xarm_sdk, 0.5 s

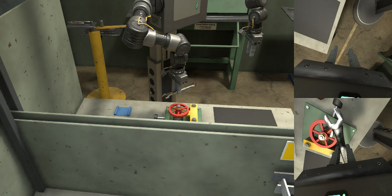R 415 -306 187, 0 0 -100, -100 8 0, 19. L 537 118 329, 0 0 -100, -85 53 0, 33. Camera 1296 -1086 1019, -67 44 -60, 57 82 -4
right.set_servo_cartesian([415.4, -306.1, 187.1, 179.9, -0.1, -94.3])
right.set_gripper_position(148)
left.set_servo_cartesian([536.7, 118.4, 328.8, -180.0, 0.0, -121.8])
left.set_gripper_position(257)

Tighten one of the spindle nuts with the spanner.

right.set_servo_cartesian([465.3, -244.9, 150.4, 180.2, 0.1, -87.2])
right.set_gripper_position(1)
left.set_servo_cartesian([536.5, 118.8, 329.0, -180.0, 0.0, -121.8])
